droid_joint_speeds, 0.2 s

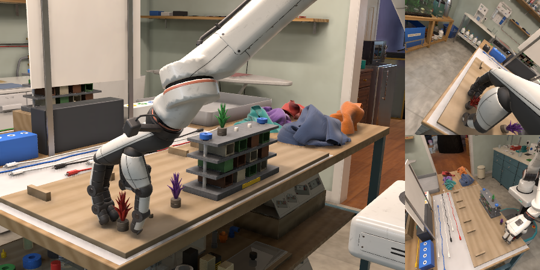R joints -51 25 107 -65 41 83, 521 424 886, 0 0 -100, 100 0 0, 50, tips 21 31 177, 34 102 179, 9 102 178, -14 57 93, -30 55 84. Torso joints 499. Base. Camera -74 975 1233, 59 -78 -23, -79 -61 3

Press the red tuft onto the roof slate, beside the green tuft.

[0.00, 0.00, 0.00, 0.00, 0.00, 0.00, 0.69, -0.001, 0.018, 0.000, 0.000, -0.026, 0.000, 0.000, -0.020, 0.000, 0.000, 0.000, 0.000, 0.000, 0.000, 0.000, 0.000, 0.000, 0.000, 0.00]
